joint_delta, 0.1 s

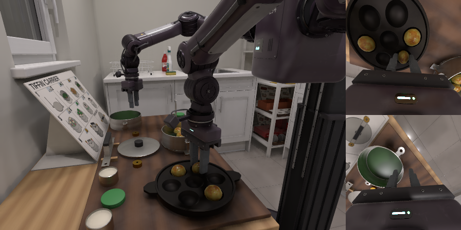R joints 100 25 -126 56 -68 25 -31, 625 -268 874, 0 0 -100, -43 -90 0, 30. L joints 101 49 -124 123 -64 -8 10, 364 195 825, 0 0 -100, 49 -87 0, 31. Torso joints 706. Base. Camera 428 645 1115, 1 -95 -31, -100 0 -2

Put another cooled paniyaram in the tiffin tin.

R500501500501500500500500 L511507506510490509504498 B500500500
